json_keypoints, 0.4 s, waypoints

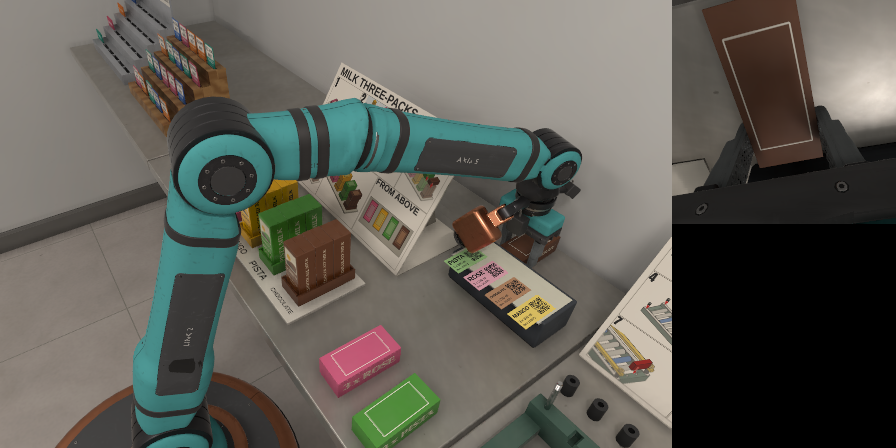R 769 -164 31, 4 0 -100, 5 -100 0, 55. Base. Camera 80 -555 694, 42 64 -64, 84 -54 0
{"arm": {"points": [764.2, -164.4, 151.1, 767.5, -126.3, 31.3, 771.4, -201.6, 31.2]}, "base": [0.0, 0.0, 0.000]}

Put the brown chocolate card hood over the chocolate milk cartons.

{"arm": {"points": [760.1, -166.1, 217.1, 763.8, -129.8, 97.2, 767.8, -201.9, 97.2]}, "base": [0.1, -0.2, 0.000]}
